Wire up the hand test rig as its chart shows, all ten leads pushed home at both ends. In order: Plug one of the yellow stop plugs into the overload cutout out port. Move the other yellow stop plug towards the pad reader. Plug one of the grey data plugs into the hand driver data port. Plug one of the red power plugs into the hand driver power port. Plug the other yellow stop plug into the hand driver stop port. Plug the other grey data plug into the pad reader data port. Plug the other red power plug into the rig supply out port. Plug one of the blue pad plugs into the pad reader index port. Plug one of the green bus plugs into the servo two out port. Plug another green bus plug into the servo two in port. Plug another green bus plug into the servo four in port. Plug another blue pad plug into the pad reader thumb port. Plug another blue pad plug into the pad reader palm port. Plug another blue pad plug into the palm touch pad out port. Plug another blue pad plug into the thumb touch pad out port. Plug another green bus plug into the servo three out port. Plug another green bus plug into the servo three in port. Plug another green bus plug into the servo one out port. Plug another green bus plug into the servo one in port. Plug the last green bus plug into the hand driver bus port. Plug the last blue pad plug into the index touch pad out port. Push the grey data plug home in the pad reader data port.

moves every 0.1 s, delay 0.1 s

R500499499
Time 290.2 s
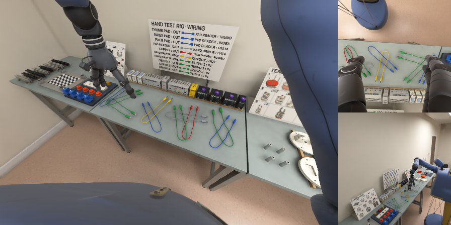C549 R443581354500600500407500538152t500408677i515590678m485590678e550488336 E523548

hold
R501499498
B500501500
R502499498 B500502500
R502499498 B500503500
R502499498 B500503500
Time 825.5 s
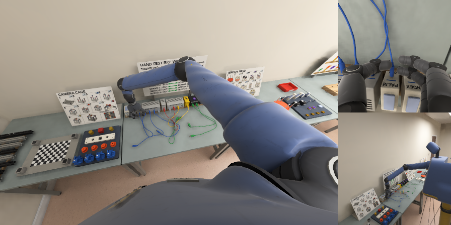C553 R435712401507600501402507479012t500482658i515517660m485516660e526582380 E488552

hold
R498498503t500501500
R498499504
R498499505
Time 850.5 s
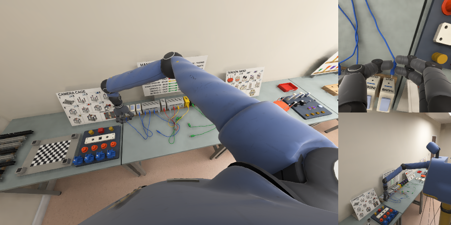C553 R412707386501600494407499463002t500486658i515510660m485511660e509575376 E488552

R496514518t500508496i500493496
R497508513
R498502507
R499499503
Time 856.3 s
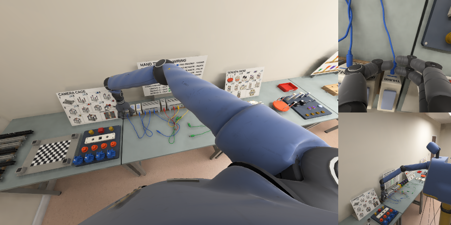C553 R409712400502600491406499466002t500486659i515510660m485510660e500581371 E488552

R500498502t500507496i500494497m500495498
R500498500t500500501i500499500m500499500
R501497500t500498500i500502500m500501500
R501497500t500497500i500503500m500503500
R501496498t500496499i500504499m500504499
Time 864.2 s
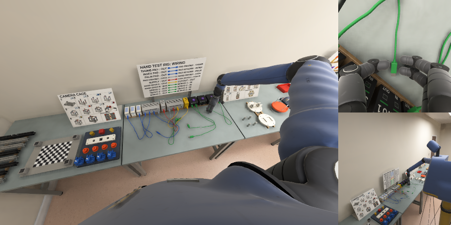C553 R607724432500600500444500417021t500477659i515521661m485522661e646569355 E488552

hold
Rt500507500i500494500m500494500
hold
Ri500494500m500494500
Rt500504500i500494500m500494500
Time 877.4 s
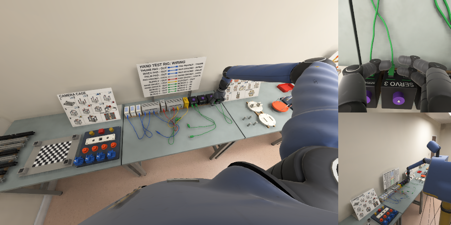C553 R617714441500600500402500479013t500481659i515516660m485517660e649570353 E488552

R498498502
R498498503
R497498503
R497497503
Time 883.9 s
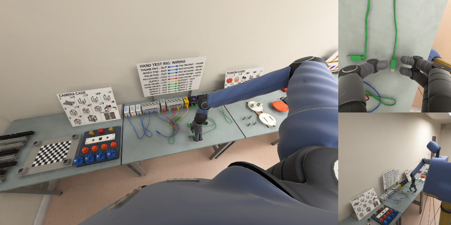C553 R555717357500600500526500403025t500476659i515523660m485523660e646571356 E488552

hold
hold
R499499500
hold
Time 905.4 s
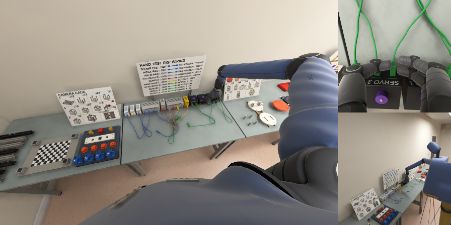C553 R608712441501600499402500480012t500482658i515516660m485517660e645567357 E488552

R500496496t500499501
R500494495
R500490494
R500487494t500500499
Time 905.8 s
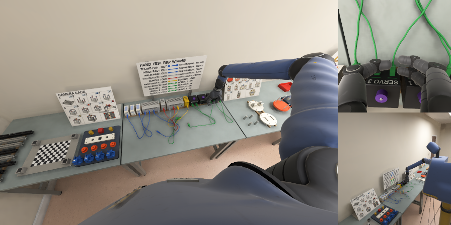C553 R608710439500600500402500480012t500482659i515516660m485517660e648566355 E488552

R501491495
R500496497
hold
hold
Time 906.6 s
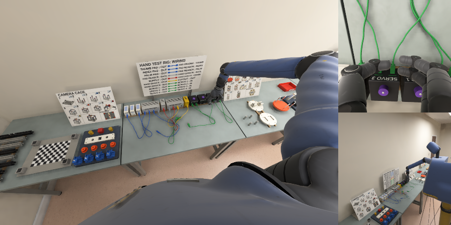C553 R607703436500600500402500479020t500478658i515520660m485520660e651563352 E488552

R477482475500496500500e507491495
R465488469500494500500
R461491466500493500500
R461492467500493500500
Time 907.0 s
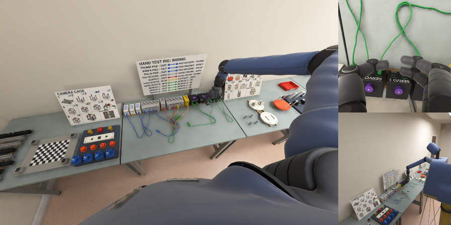C553 R594695424500600501404501471025t500475658i515523660m485523660e655557350 E488552

R462494466500494501500e497499502
R462494466499494501500
R463498466499495501500
R464505466
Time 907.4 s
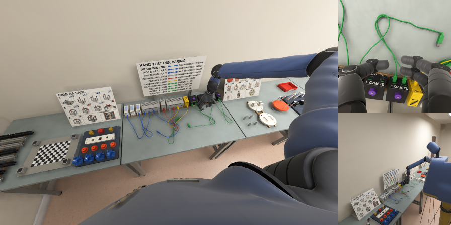C553 R580696412500600501407500463025t500475658i515523660m485523660e654558350 E488552

R465508466500499500500e491508507
R465512464
R464512465
R465513465e487512511
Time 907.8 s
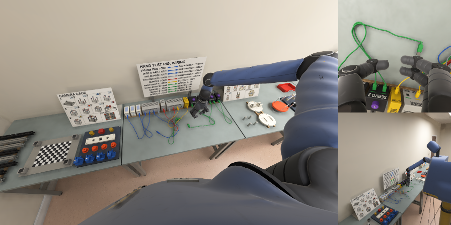C553 R565703396500600501407501462025t500475658i515523660m485523660e650564353 E488552

R465511466
R467512466
R475517475
R486523484e490515506
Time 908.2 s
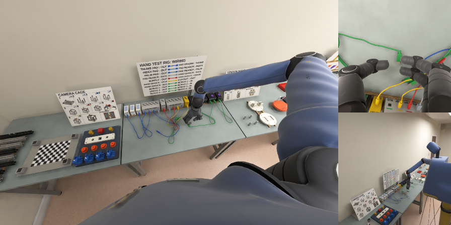C553 R551707382500600501407501462025t500475658i515523660m485523660e643567359 E488552

R494519492
R499512498
R500505500
hold
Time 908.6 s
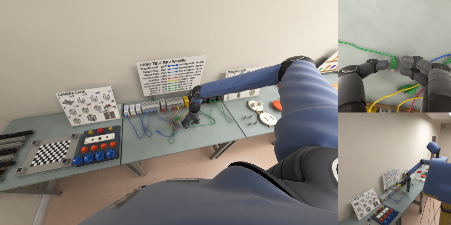C553 R549714380500600501407500462025t500475658i515523660m485523660e639572361 E488552

hold
R501501499
R502504500
R501507500
R500508499
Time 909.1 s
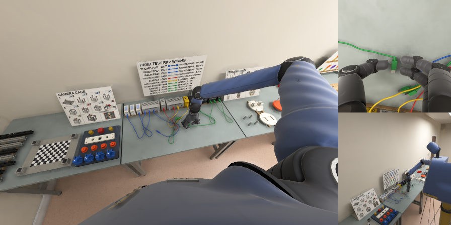C553 R549716380500600501407500462025t500475658i515523660m485523660e639573361 E488552

R500506499
R499504500
R499502499
hold
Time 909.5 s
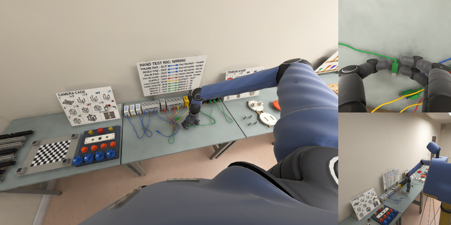C553 R549719380500600500407500462025t500475658i515523660m485523660e639575361 E488552

hold
hold
R499500500
R498501500
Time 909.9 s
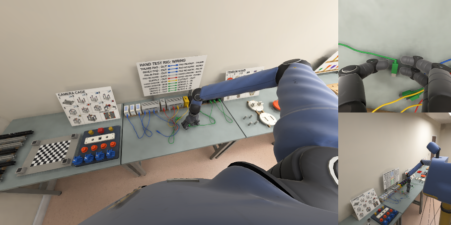C553 R549719380500600501407500462025t500475658i515523660m485523660e639575361 E488552

hold
R499499499
Rt500506500i500496500m500496500
Ri500495500m500495500
Rt500505500i500495500m500495500
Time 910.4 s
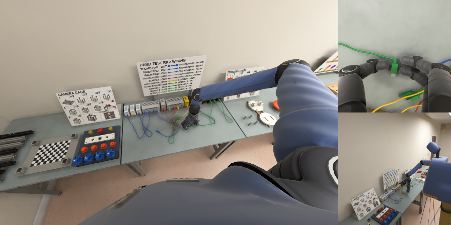C553 R549720381500600501407500462023t500477658i515522660m485522660e638575361 E488552

Rt500503500i500495500m500495500
Rt500502500i500495500m500495500
Rt500503500i500495500m500495500
Rt500503500i500495500m500495500
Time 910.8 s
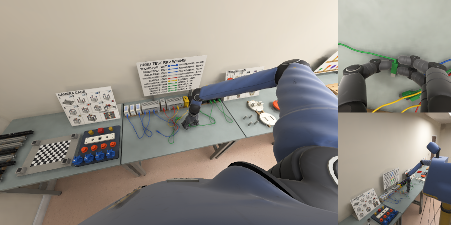C553 R549720381500600501407500462011t500482659i515516660m485516660e638576361 E488552

Rt500499500i500495500m500500499
Ri500495500m500501500
Rt500502499i500499499m500498499
Rt500505498i500499498m500496499
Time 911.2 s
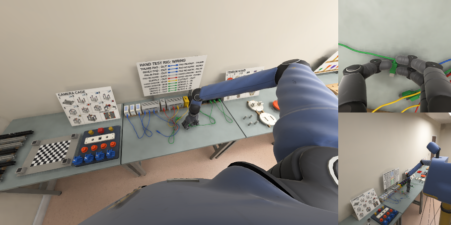C553 R549720381500600501407500462008t500482659i515511661m485514660e638575361 E488552

Rt500507497i500498497m500495498
hold
Ri500496498m500495498
hold
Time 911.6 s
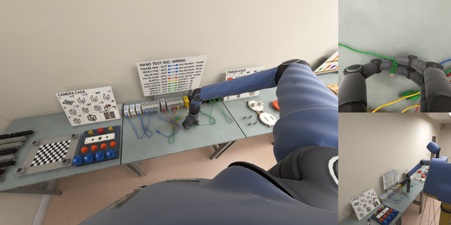C553 R549720381500600501407500462007t500484659i515512660m485514660e638575361 E488552

Rm500494498
R500495499
R501490500t500506497i500495497
R501482501m500494497e505489498
R502476502
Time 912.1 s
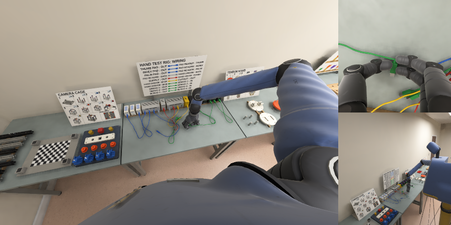C553 R550718381500600501407500462006t500483659i515511660m485514660e640573360 E488552

R505473505
R511475507500501500500
R517477512500502500500
R521482515500502500500e515487490
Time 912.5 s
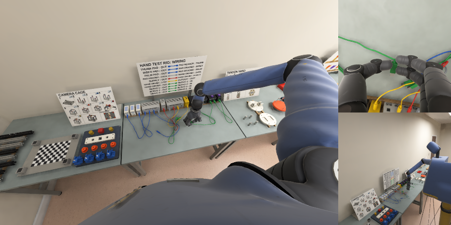C553 R553709383500600501407500463006t500483659i515511660m485513660e644569358 E488552

R523484517500502500500
R522485517
R523486517500501499500
R524489516500501499500
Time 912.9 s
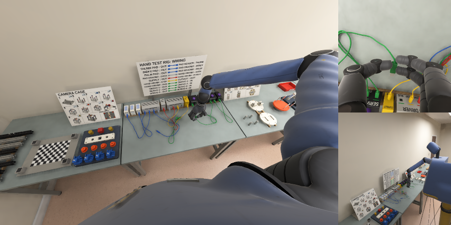C553 R562701391499600501406499465006t500483659i515511660m485513660e650563353 E488552

R526493517e512494489
R526496517501501500500
R527497518
R527498518
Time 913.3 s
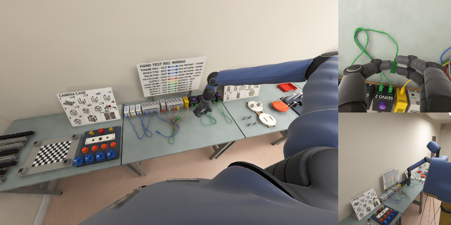C553 R575701400499600501406500467006t500483659i515511660m485513660e657563348 E488552

R527496519
R527498518e505497495
R525500519
R522501521
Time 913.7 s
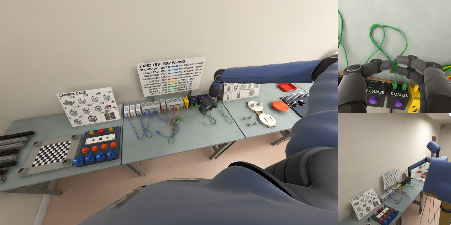C553 R586700407499600501406500467006t500483659i515511660m485513660e659562345 E488552

R518504524
R514507526
R511510526
R509512526
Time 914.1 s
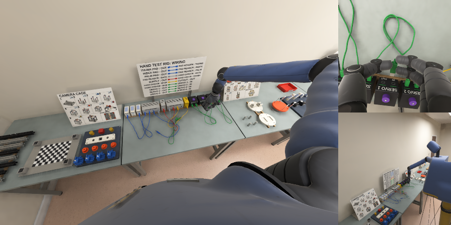C553 R595704420499600501406500467006t500483659i515511660m485513660e656564348 E488552

R505515524e483508516
R501517521
R497515519
R495512517
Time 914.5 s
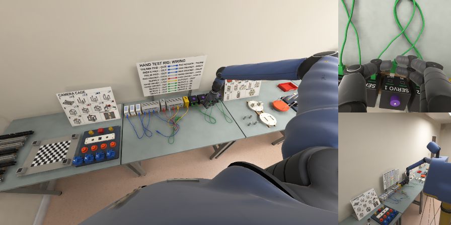C553 R597709429499600501406500467006t500483659i515511660m485513660e651564353 E488552

R495508512
R497502507
R498498503
hold
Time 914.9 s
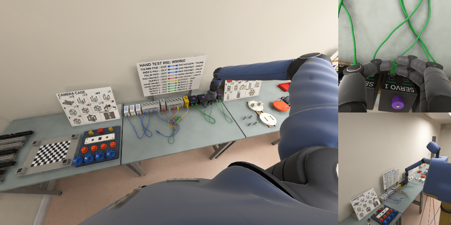C553 R596713435499600501406500467006t500483659i515511660m485513660e645567356 E488552

hold
hold
hold
R500497499
R500496498
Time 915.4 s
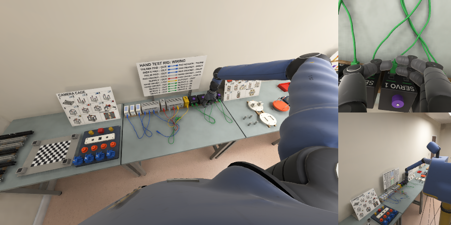C553 R596713436499600502406500467006t500483659i515511660m485513660e645567357 E488552

R500495498
R500495498
hold
hold
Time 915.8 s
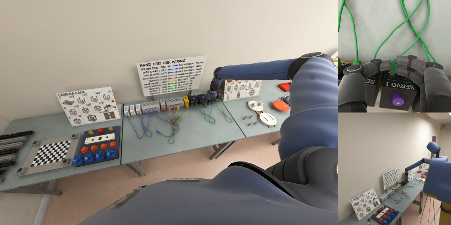C553 R596712436499600502406500467006t500483659i515511660m485513660e646566356 E488552

R499498499
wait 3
R499498499
R499499500
hold
hold
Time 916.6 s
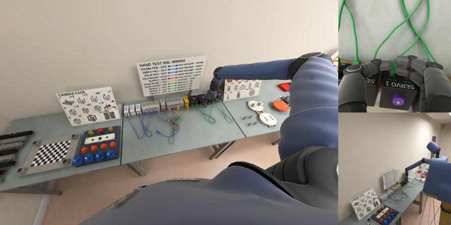C553 R596712436499600502406500467006t500483659i515511660m485513660e646567356 E488552

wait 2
Rt500509495i500493496m500492496
R499498500m500491496
Rt500510495
R499498500
R499498500
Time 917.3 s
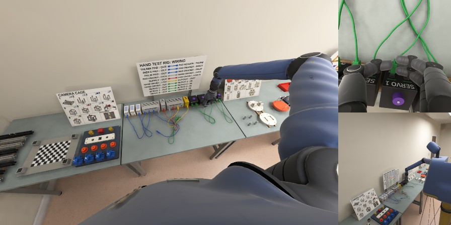C553 R596712436499600502406500467006t500484659i515511660m485514661e645567357 E488552

R499498501
R499498501
R499497500
R499497500
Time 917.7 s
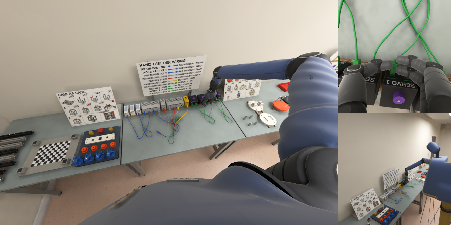C553 R596712437499600502406500467006t500484659i515511660m485514661e645567357 E488552

R499498501
hold
R498498501
R498498502
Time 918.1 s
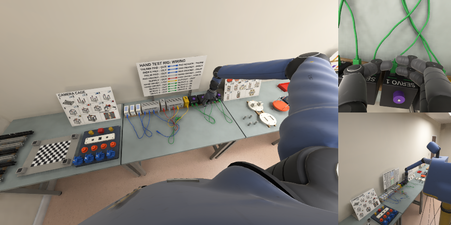C553 R596712438500600502406500467006t500484659i515511660m485514661e644567358 E488552

R499498499
hold
hold
hold
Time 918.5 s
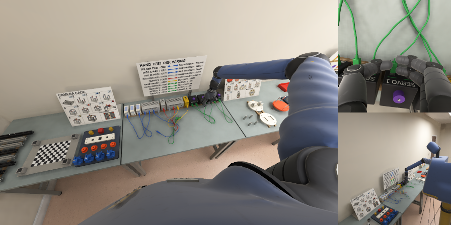C553 R596712438499600502406500467006t500484659i515511660m485514661e644567357 E488552

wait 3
Rt500512493i500490495m500489494
R499498499m500488494
R499498500t500513492
R498498501
R498498502
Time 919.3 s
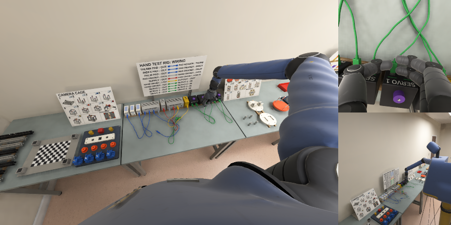C553 R596712438499600502406500467006t500484659i515511660m485513661e644567357 E488552

hold
R498498502
R498498502
R498498502
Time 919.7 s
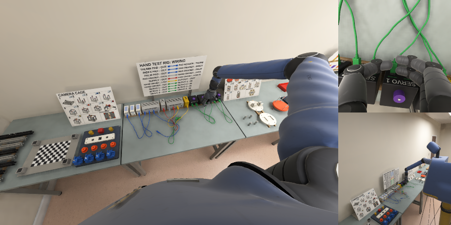C553 R595712439500600501406500467006t500484659i515511661m485513661e644567358 E488552

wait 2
R498498502t500514491i500489493m500487493
R498498503
R498498504t500515491
R498497504i500489493
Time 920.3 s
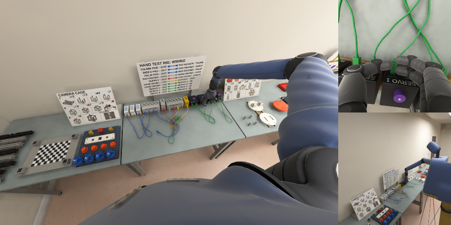C553 R595712439500600501406500467006t500484659i515510660m485513661e643567359 E488552

R498497504
R497498504i500497500m500483491
hold
R497498503
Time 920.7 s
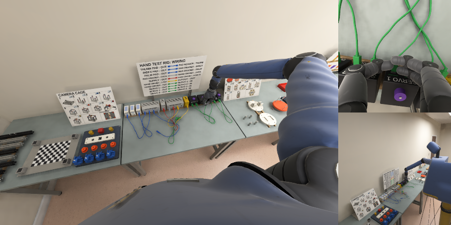C553 R595712440499600501406500467000t500486659i515501655m485516662e643567359 E488552

R498498503t500513492i500498499m500481490
R498498503
hold
R498498502
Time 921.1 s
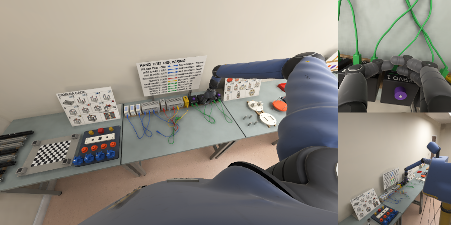C553 R595711441499600501406500467000t500486659i515500655m485516662e642567359 E488552

hold
hold
Ri500498499m500484491
R498498499t500506497i500499500m500491496
R499498498t500499500i500501500m500499500
